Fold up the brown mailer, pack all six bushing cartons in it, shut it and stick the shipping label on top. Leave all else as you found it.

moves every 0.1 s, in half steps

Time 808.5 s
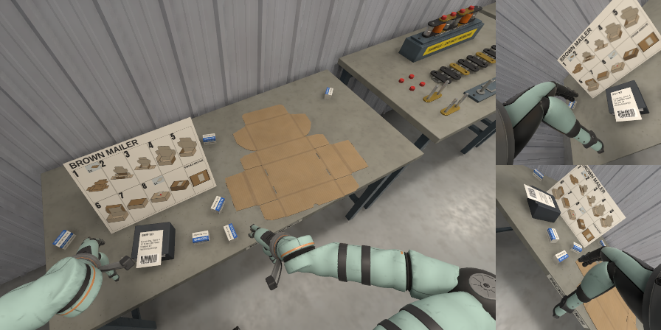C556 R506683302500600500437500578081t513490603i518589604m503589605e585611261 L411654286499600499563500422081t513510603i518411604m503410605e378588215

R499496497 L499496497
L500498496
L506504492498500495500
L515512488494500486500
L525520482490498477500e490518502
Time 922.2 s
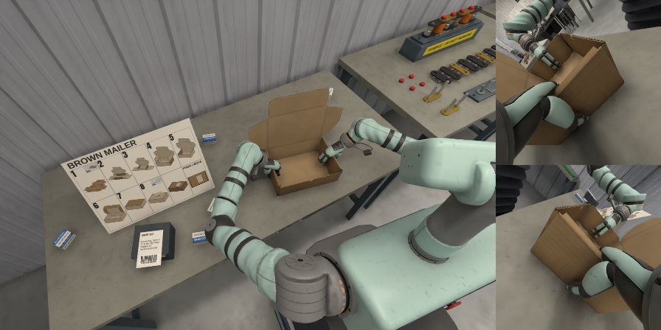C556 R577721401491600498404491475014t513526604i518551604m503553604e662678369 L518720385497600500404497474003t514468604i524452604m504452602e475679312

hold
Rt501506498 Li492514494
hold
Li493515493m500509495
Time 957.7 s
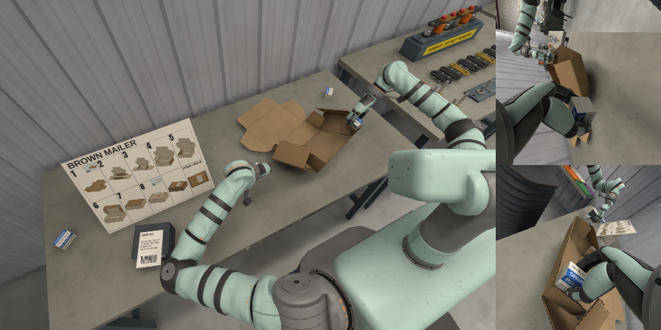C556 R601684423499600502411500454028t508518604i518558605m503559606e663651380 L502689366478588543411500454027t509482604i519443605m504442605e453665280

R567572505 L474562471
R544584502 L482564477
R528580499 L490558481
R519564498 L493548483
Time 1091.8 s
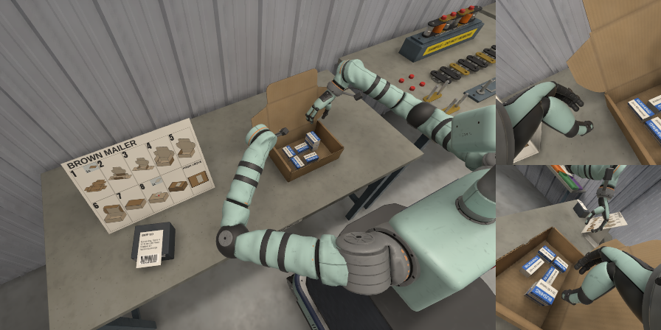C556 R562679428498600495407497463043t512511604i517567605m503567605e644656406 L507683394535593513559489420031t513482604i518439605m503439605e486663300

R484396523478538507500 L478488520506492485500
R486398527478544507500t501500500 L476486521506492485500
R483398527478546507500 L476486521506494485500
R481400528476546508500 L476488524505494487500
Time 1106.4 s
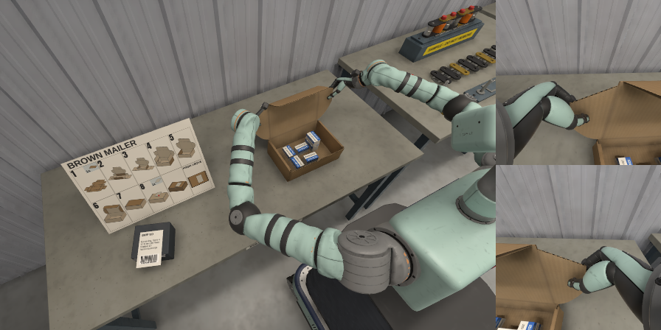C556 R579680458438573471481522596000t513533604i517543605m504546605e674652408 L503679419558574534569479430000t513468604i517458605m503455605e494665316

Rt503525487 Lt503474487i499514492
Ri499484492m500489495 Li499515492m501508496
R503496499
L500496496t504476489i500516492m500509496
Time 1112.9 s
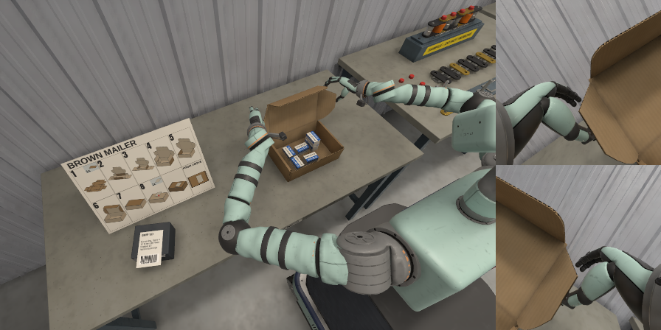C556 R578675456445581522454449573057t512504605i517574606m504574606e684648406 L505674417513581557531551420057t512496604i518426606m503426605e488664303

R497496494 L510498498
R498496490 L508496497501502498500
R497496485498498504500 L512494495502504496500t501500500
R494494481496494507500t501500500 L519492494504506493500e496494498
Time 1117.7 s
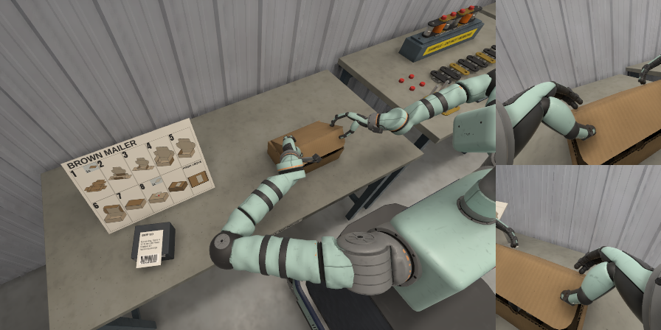C556 R580684413434575494456469584045t514510604i518568605m503568605e684625406 L538683392543575550543532415044t513489604i518433606m503432606e483658292

R504524488566504530500e536660487 L504524488562496537500e553638442
R507530486551502524500t499501501e525632477 L508528484551498528500e550606447
R509530487534502517500e519598476 L508528484534498517500t499499500
R506518492517502511500t498502501 L506518489518498509500m500501499
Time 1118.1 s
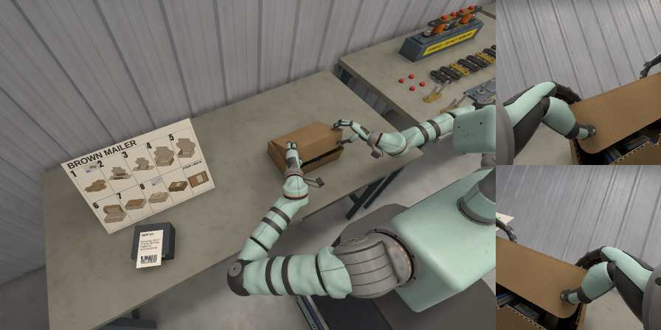C556 R581689411424562518465437569045t514510605i518568605m503568605e691652403 L539688390529563572535563431045t513489604i518433606m503431606e493681281

Rt498502500m501499500
hold
R500502500
hold
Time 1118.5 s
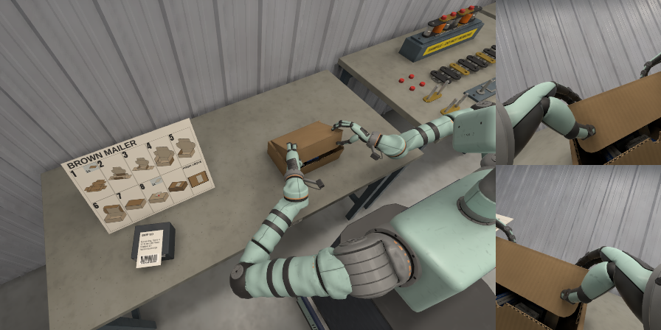C556 R581690411423561518466436569045t514511605i518568605m504568605e691654402 L539689390529562573535565432044t513489604i518433606m503432605e494683280

Rt497501499
R502502496504500500500m500498499 L502502496502500501500m500502500
R504516488512502504500m499498499 L506516489510500507500
R507528483515502506500 L509526482515498510500
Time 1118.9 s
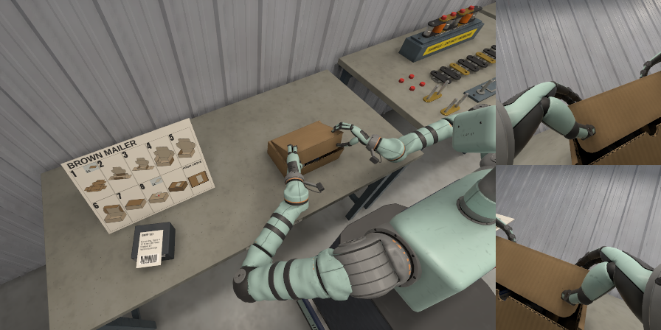C556 R581692410422559522467432565045t512511604i518568605m504568605e691657401 L540691388527559576532569435044t513489604i518433606m503432605e496685278

R506524485512502502500t498501500 L507524483508496506500
R504516488498504495500 L504516488493498501500
R504506488470502484500e496472512 L504504493469500486500m501503500
R504498488450500474500m500497500e493438521 L502498492450498474500
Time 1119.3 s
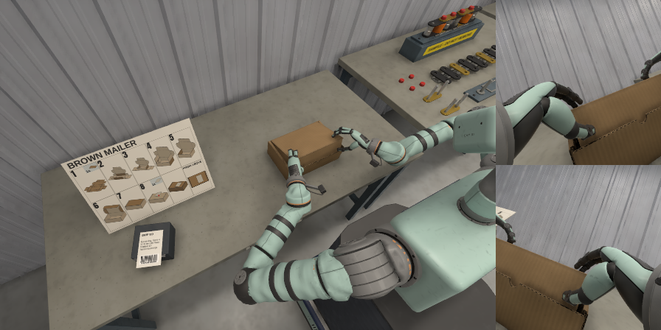C556 R582696408427567516464443573045t511511604i518568605m503569605e691658401 L541695386529567568537557427043t513489604i518433606m504433605e497686277

R503500490446500470500t501500500e488428523 L505502491443498475500m500502500
R505506491449502469500t502500500m500496500e482430522 L506506492444500478500
R504510493453502469500e476434521 L504508493448500480500m499500500
R503510495457500473500m500497500e471442517 L503508495454500481500
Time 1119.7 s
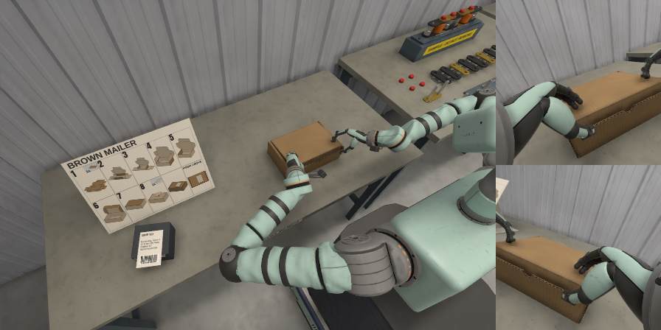C556 R583699405444582488456483588044t512511604i518568605m503567605e687644405 L542698384542583538545517412043t513489604i518433606m503433605e488672288

R504510497465500480500 L502510496464500483500m500499500
R504512497476500485500 L501510498476500490500
R502512496 L504512497
R502510496500500500500 L505510496
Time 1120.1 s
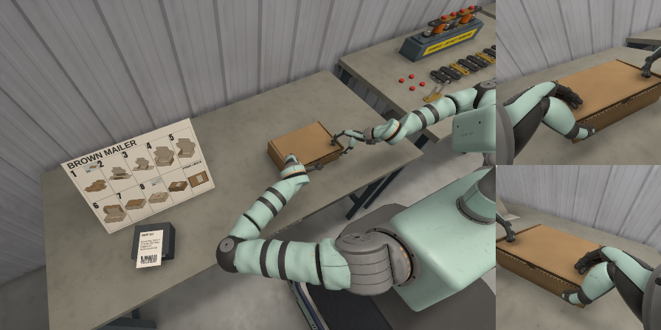C556 R584702405451584476455499589043t512511604i518568605m504566605e684638407 L543701384547584526545502411043t513489604i518433606m504433605e486667292

R502506496m500499500 L504504497
Rm500500501
hold
Rm499500501
R501496498 L501496498
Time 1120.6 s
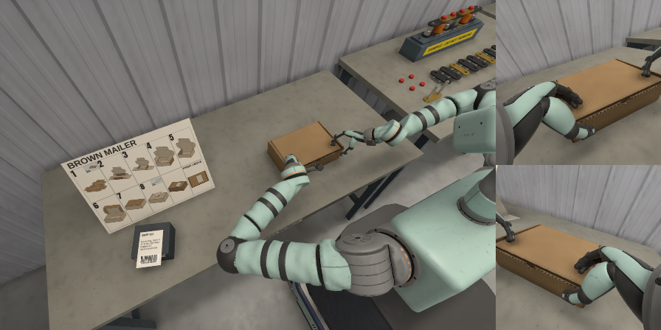C556 R584702404451584477455498589043t513512604i518568605m504567605e684639407 L543701383547584526545502411044t513489604i518433606m504432605e487667292

R506476497 L497474494m499501501
R513452498m498500500 L495450488
R516440495m500501500 L496442482
R514446494 L498448481
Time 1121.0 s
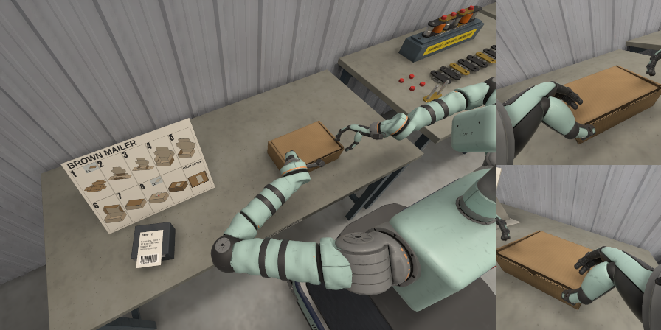C556 R587692404451584477455498589044t513512604i518568605m503567606e688632406 L541691381547584526546502411043t513489604i518433606m503433606e484661291

R508468497 L499472488
hold
L502498501
hold
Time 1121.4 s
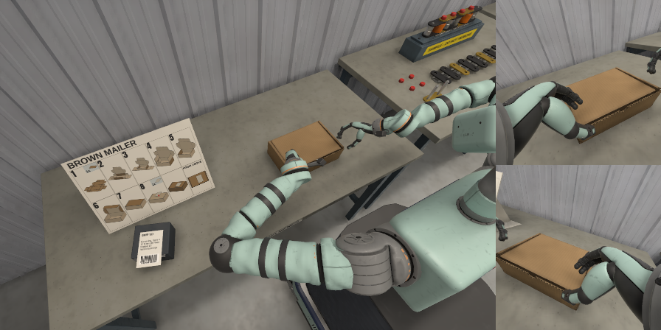C556 R587690404451584477455498589044t513512604i518568605m503568606e689630405 L541690380547584526545502411043t513489604i518433606m503433606e483659291

hold
hold
Re503514499
Re511542497
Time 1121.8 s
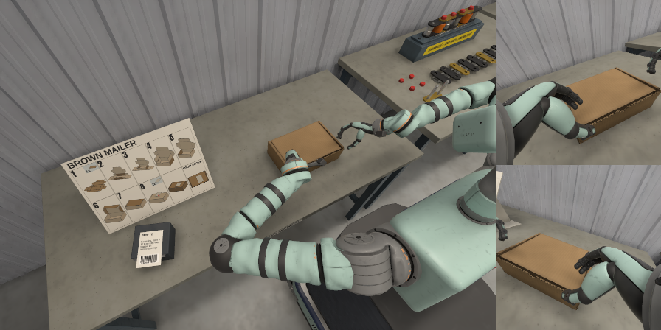C556 R587690404451584477455498589044t513512604i518568605m503568606e689631405 L542690380547584526545502411043t513489604i518433606m503433606e483659291

Re517562493
Re514572489
Re514574487 L501496498
Re509580482
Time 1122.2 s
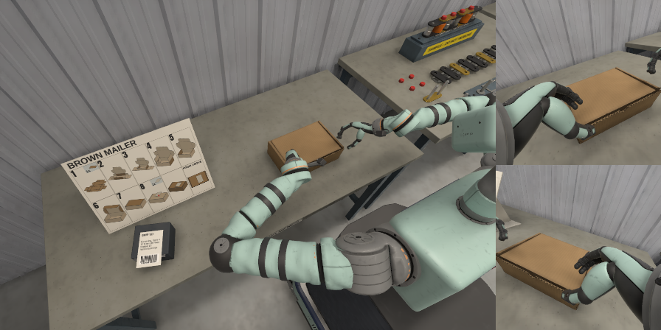C556 R587690404451584477455499589044t513512604i518568605m503568606e693645403 L541690380547584526545502411043t513489604i518433606m503433606e483659291

Re504584479
Re499590475
Re493594469
Re490578472
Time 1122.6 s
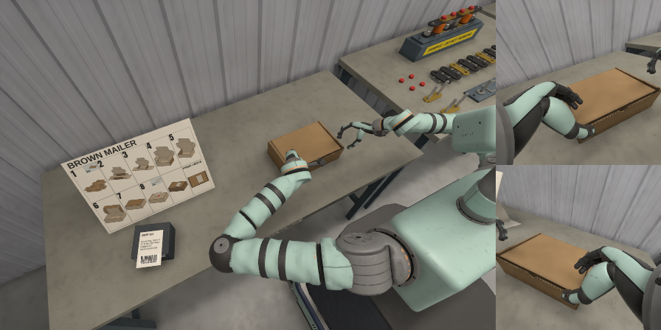C556 R587690404451584476455499589044t513512604i518568605m503568606e694664397 L541690380547584526545502411043t513489604i518433606m503433606e483659291

hold
hold
hold
hold
R517498507t500504500i500495500m500495499 L478494486516510504500t500496500i500505500m500505500e493486458
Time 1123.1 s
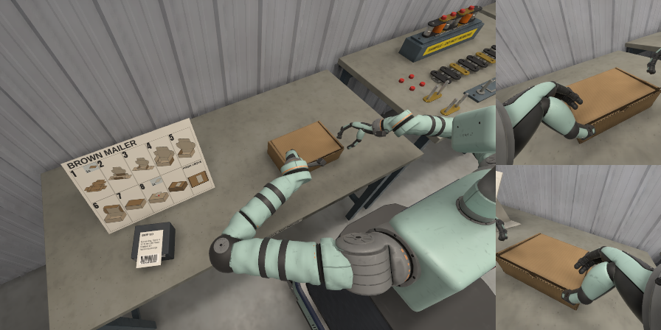C556 R587690404451584477455498589044t513512604i518568605m503568606e693669395 L541690380547584526545502411043t513489604i518433606m503433606e483659291

R533498515t500505500 L455492474530520507500t500495500m500506500
R542496515m500495500 L444490464538524509500i500505500
R546494519t500504500i500495500m500496500 L437490461542526510500t500499500i500501500m500501500
R551496524t500504500i500495500m500496500 L435492460544526511500t501493499i499505499m501503499
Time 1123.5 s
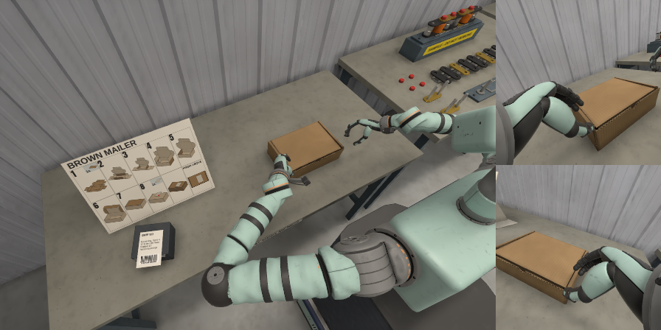C556 R596690408451584477455498589034t513516604i518563605m504562605e702664392 L530687374547579540528529409034t513485604i518438606m503438606e481652270

R556500527m500495500 L435492460544526511500t500499500i500501500m500501500
R558500528t500503500i500496500m500495500 L435492460544528511500t500497499i500503499m500502499
R556500527t500504500i500496500m500495500e543468473 L433494461544528511500t500501500i500499500m500499500
R552500525i500496500m500495500 L434496461545526510500
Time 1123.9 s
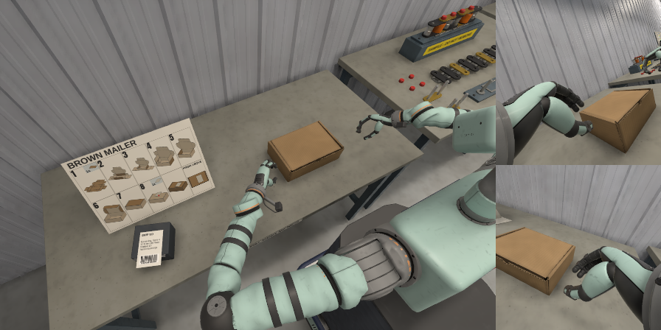C556 R607690414451584477455498589026t513519604i518558605m504557605e713656386 L517686367550569552509556418029t513482604i518440605m503440605e484647256

R549498523t500504500i500495500m500495500 L436496462545526510500
R545498521t500504500i500496500m500495500 L438494463540526510500
R538496518t500504500i500495500m500495500 L445494467534522509500
R524496510t500504500i500495500m500495500 L468496479522514505500
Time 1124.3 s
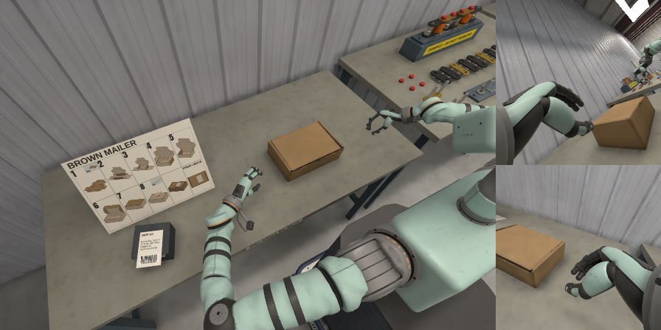C556 R618690420451584477455498589015t513524604i518552605m504551605e719648382 L502684358557554562488580442031t513482604i518439605m504439605e485651254

Rt500504500i500495500m500495500
Rt500504500i500495500m500495500
Rt500504500i500495500m500495500
R501498498t500504500i500495500m500495500
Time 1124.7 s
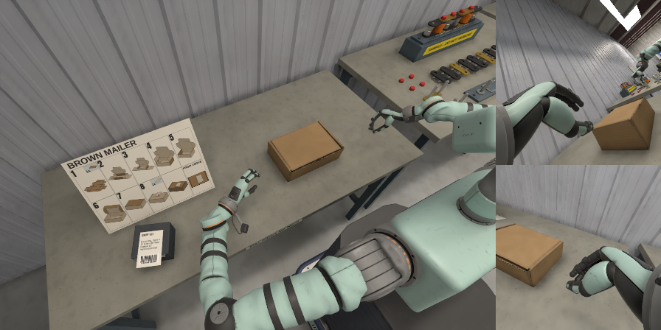C556 R619690420451584477455498589005t513529604i518546605m504545605e720647381 L501684357558552563486582445031t513482604i518439605m504439605e485652254

Rt500504500i500495500
R501498498t500504500
Rt500504500
Rt500505500
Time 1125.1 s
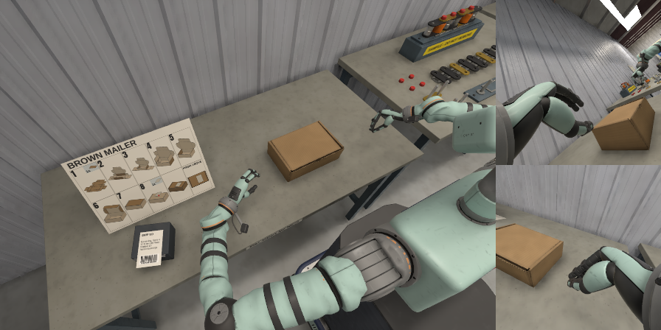C556 R619690420451584477455498589000t513533605i518543606m504542605e720647381 L501684357558552563486582445031t513482604i518439605m504439605e485652254

R503498499t500503499i499497499m500499499
Rt501514495i498490496m500495498
Rt503523489i498483492m501492496
Rt505533480i497477486m501489493 B500503502
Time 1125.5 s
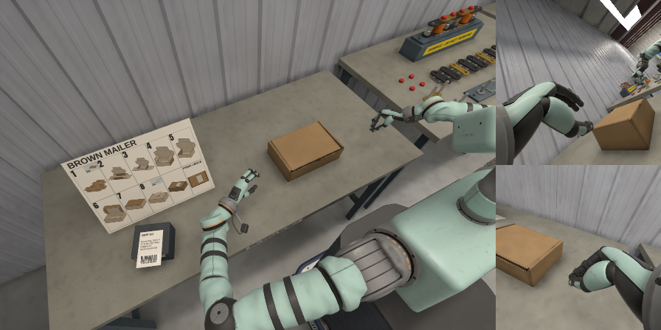C556 R619690420451584477455498589000t512536604i517541605m504540604e720647381 L501684357558552563486582445031t513482604i518439605m504439605e485652254

B502514510
Rm500491494 B503528521
Rt506527482i497481488 L488502494 B504541531
Rt506527483i497482489 B505550537
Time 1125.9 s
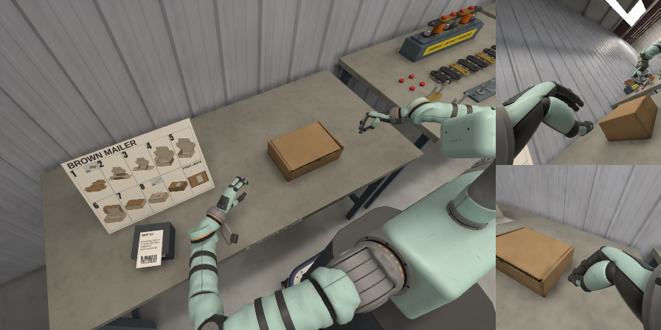C556 R602691417452584474450498587000t511540602i518537603m503539604e703647384 L488684347554553566489582444031t513482604i518439605m504439605e477653242

Rt506526483 B505554539
B505550537
B504541531
R512500502 B503528521
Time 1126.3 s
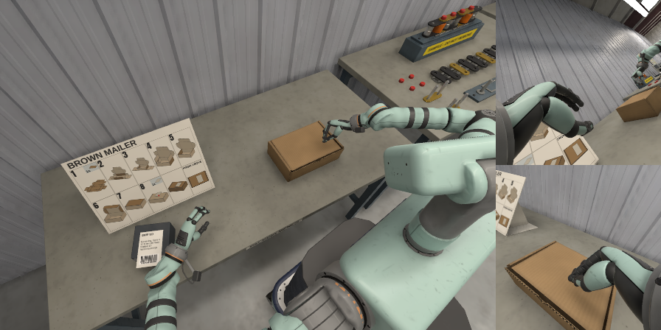C556 R566690404456584469441498580000t511541602i518537604m503539604e673647384 L460685323547551572496582444031t513482604i518439605m504439605e464652219

B501513510
B502510508
B506520515
B511533525
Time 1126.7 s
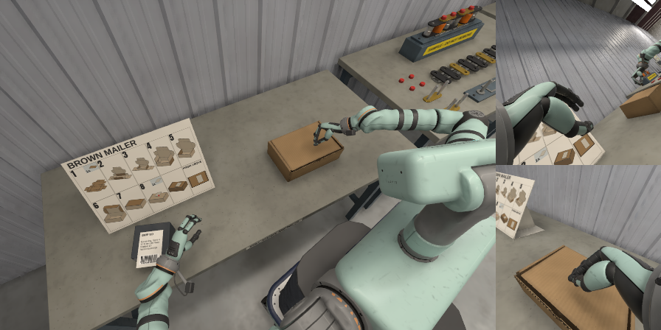C556 R558691402456583467438498578000t511541602i518537604m503539604e662647384 L455683316543553573497582443031t513482604i518439605m504439605e459652211

B514544533
B515551537
B515550537
B513544533
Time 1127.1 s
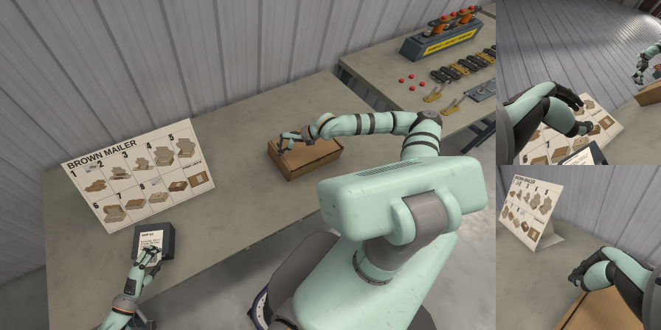C556 R520690389461584463429499571000t511541602i518537604m503539604e629647384 L427685292536552578505582443031t513482604i518439605m504439605e447652190

B510533526
B506519515
hold
hold
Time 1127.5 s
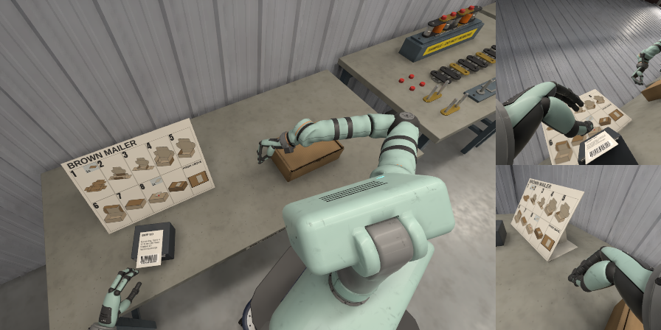C556 R506690382463584461426498567000t511541602i518537604m503539604e615647382 L419684281531552580507582444031t513482604i518439605m504439605e442652179

hold
hold
hold
hold
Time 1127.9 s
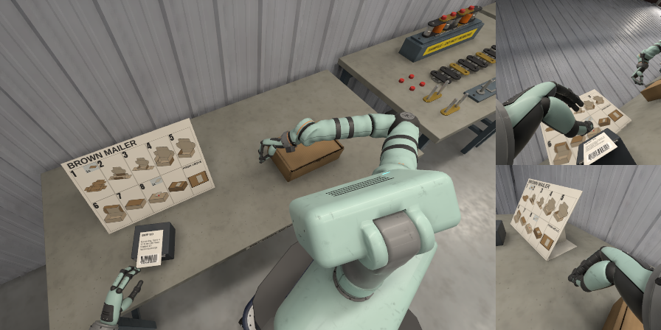C556 R507690383462584461426498567000t511541602i518537604m503539604e615647383 L419684281531552579507582443031t513482604i518439605m504439605e442652179

hold
hold
L503522506
L500550513
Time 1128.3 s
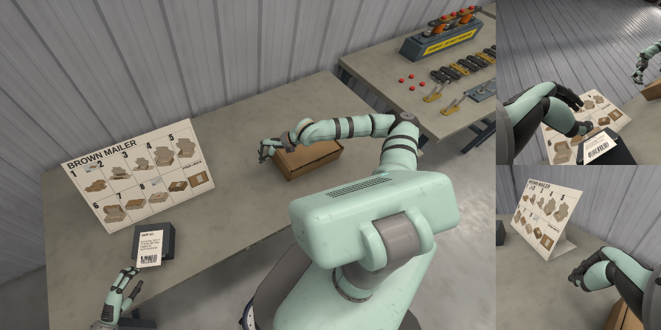C556 R507690382462584461426498567000t511541602i518537604m503539604e615647383 L419686282531552579507582444031t513482604i518439605m504439605e442654180

L497568519
L495574522
L494560533
L493540544497500501500
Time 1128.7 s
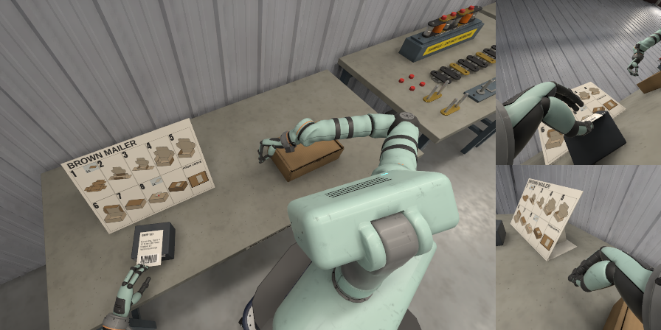C556 R507690382462584461426498567000t511541602i518537604m503539604e615647383 L418702288532551580507583444031t513482604i518439605m504439605e441667188

L494520542
L496506534
L498500517
hold
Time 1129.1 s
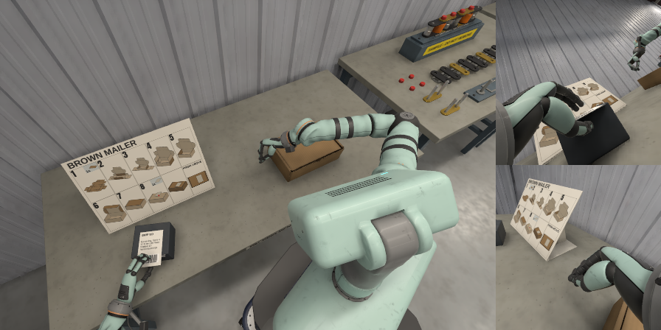C556 R507690383462584461426498567000t511541602i518537604m503539604e615647383 L417705295532552579506582443031t513482604i518439605m504439605e439671194

L501496498
hold
Lt500498500i500502500m500503500
Lt500496500i500504500m500505500
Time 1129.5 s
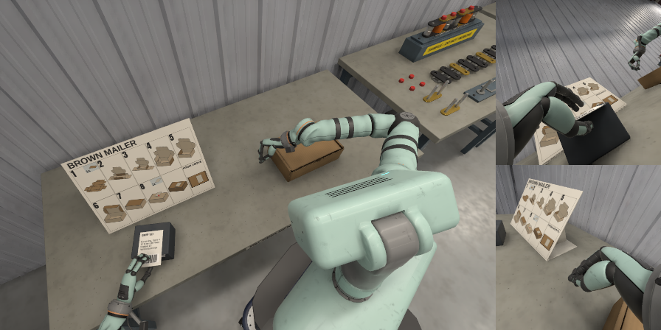C556 R507690383462584461426498567000t511541602i518537604m503539604e615647383 L416705295531553579507582443029t513482604i518440605m504440605e439671194

L501498498
Li500504500m500505500
Lt500497500i500504500m500505500
Li500504500m500505500
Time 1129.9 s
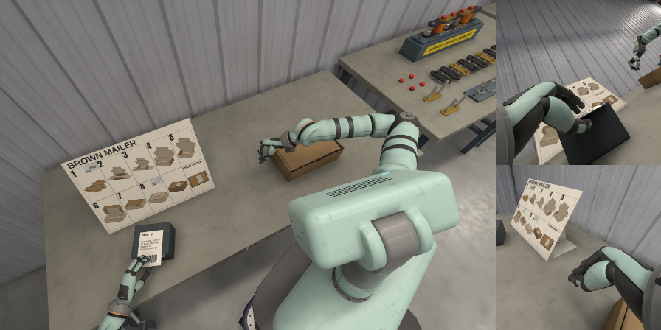C556 R507690382462584461426498567000t511541602i518537604m503539604e615647383 L416705295531553579507582443020t513478604i518445605m504446605e439671194

Lt500497500i500504500m500505500
Lt500497500i500504500m500505500
Lt499497500i500504500m500505500
Lt499497500i500504500m500505500
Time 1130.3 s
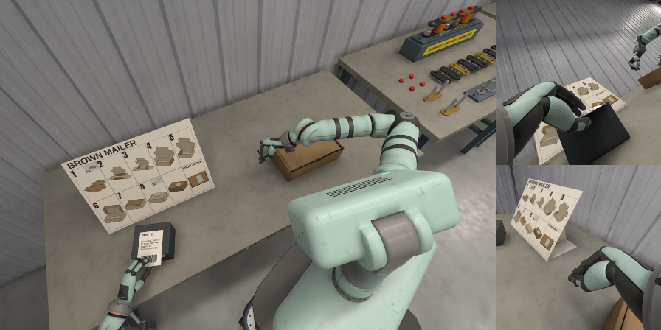C556 R507690383462584461426498567000t511541602i518537604m503539604e615647383 L416705295531553579507582443012t513475604i518450605m504451606e439671194

Lt500497500i500505500m500503500
Lt500497500i500505500m500500499
Lt500496500i500505500m500500499
Li500505500
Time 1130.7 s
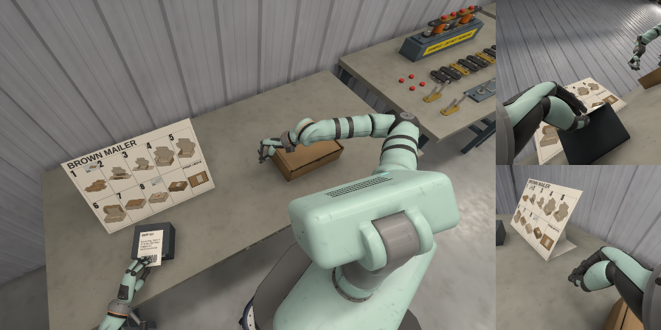C556 R507690383462584461426498567000t511541602i518537604m503539604e615647383 L416705295531553579507582443006t513471604i518455605m503451605e439671194

Lt500496501i500504500
L501498498t500501500i500502500
Lt501495498i500504498m500503499
L502498501t501488495i499508496m500505498
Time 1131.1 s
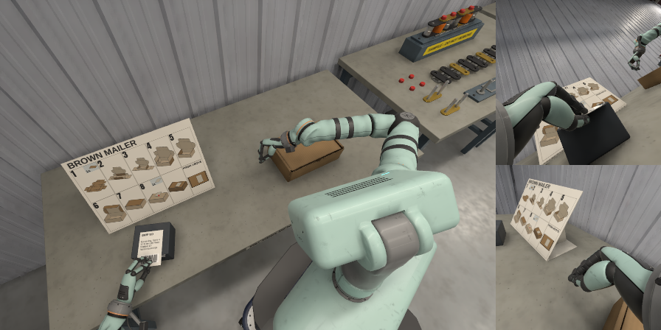C556 R507690382462584461426498567000t511541602i518537604m503539604e615647383 L416705295531553579507582443004t513471604i518457606m503451605e439671194

Lt502484494i499509495m500506497
Li499507496
L500500500i500506496
Lt502486495
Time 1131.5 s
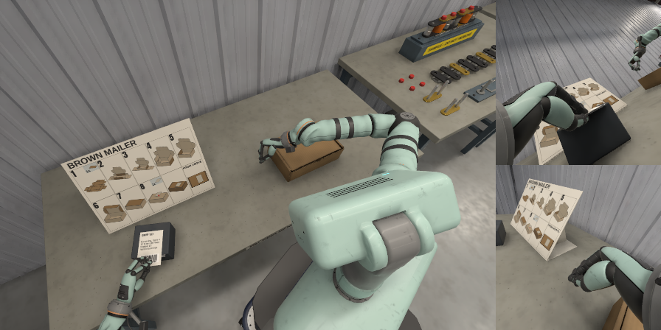C556 R507690382462584461426498567000t511541602i518537604m503539604e615647383 L416705295532552579507582443000t513469604i517459605m503452605e439671195

L500498500i499507496
L500488500t501489496
L501474498
L502458496t501489496i500510496m500504499
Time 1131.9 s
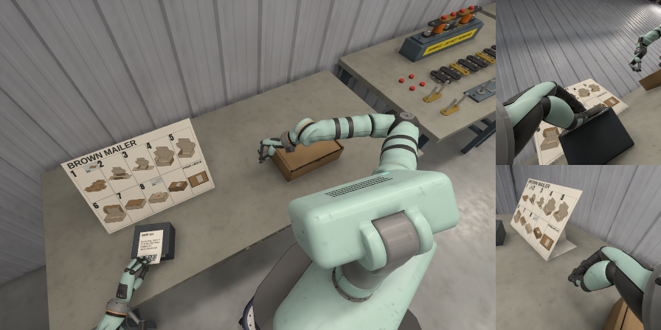C556 R507691383462584461426498567000t511541602i518537604m503539604e615647383 L416701296531553579507582443000t512466603i516457605m503455603e439670194

L502444492
L504434484t502492497m500502500
L506432480t501490496
L503438481m501503499
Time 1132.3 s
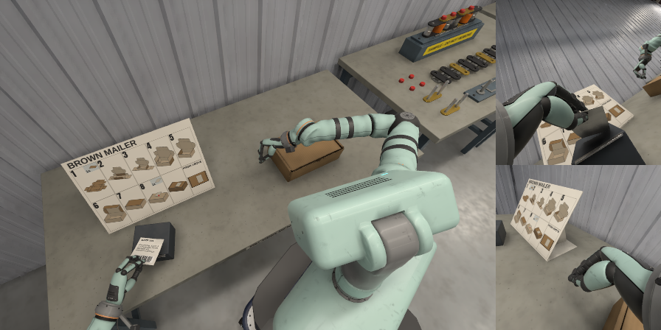C556 R507690382462584461426498567000t511541602i518537604m503539604e615647383 L417688292531553579507582443000t513466603i519459605m503455605e438661188

L503448486t501488496i497509496m501504498
L502470492
L501488498
Lt503488495i500511495
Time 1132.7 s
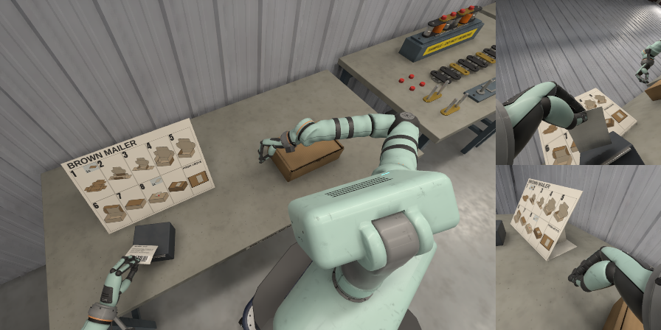C556 R507690383462584461426498567000t511541602i518537604m503539604e615647383 L417682291531553579507582443000t511466603i515458605m504455604e438656186

hold
hold
hold
L502498496
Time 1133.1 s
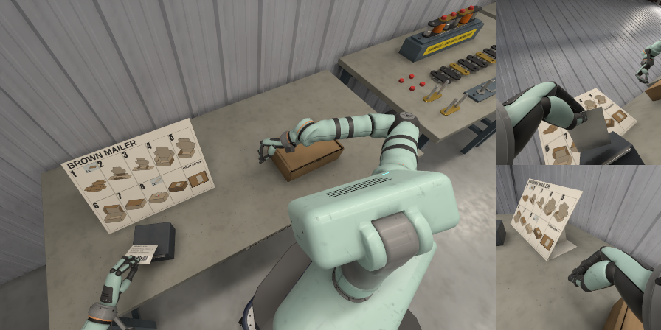C556 R507690382462584461426498567000t511541602i518537604m503539604e615647383 L417682291531553579507582443000t511466603i514458605m504455604e438656186

hold
L501498498
hold
hold
R483496516509478500500 L513490518502488501500
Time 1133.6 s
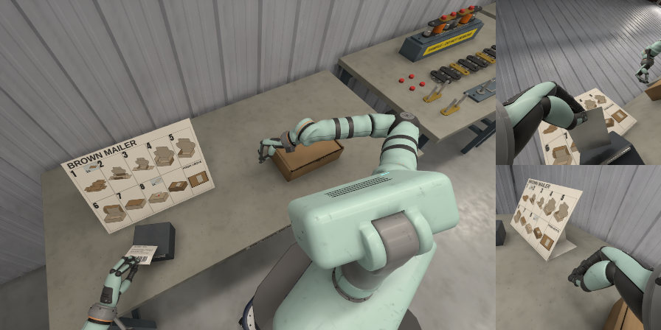C556 R507690382462584461426498567000t511541602i518537604m503539604e615647383 L417683291531553579507582443000t511466603i514458605m504455604e438656186

R462492534517458502500 L524482540502476501500
R454488541519450503500 L531478557500466500500i502512495m500503499
R456488542521448502500 L538474569500460500500
R456486542523448503500 L542470571500456500500
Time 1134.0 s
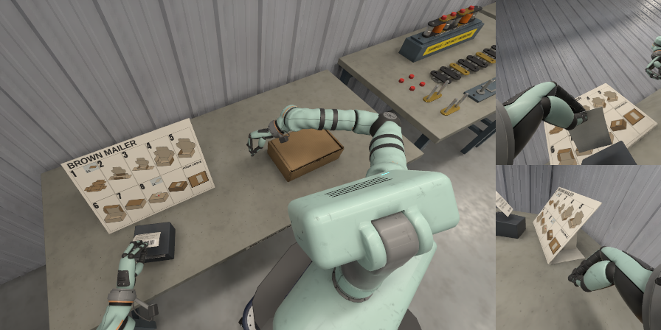C556 R498689391476589461407490536000t511541602i518537604m503539604e602652387 L422679304512552584520582446000t511466603i515459605m504455604e442666186

R455488540521448502500 L543466570500454500500
R456488538521448502500 L542466567501454503500
R456488538523448503500 L537468564501456503500e565628613
R456490538522450505500 L533470558500460500500
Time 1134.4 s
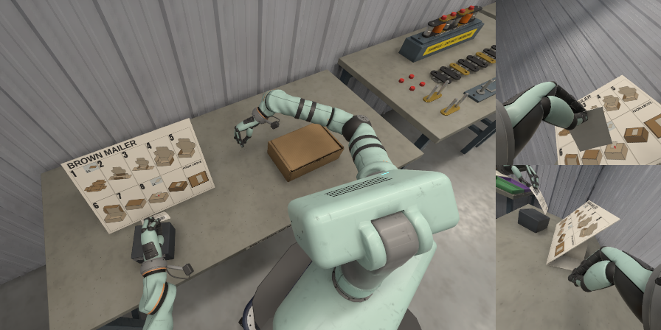C556 R487687401488594469401486494000t511541602i518537604m503539604e582657391 L430673319483553583536582456000t512466603i516459605m504455604e454694203

R460490533521454504500 L529474549500468500500
R477492518513472500500 L517484527500482500500
R494494503 L508492506
hold
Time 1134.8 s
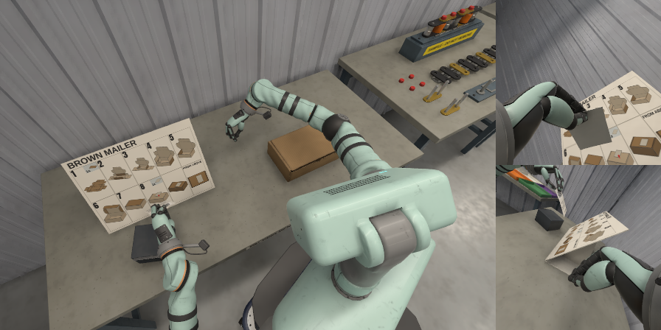C556 R482686406493597475406486470000t511541602i518537604m503539604e569656391 L433670326471553580543582461000t512466603i516459605m504455604e462704218

R502496496
hold
hold
L498498499
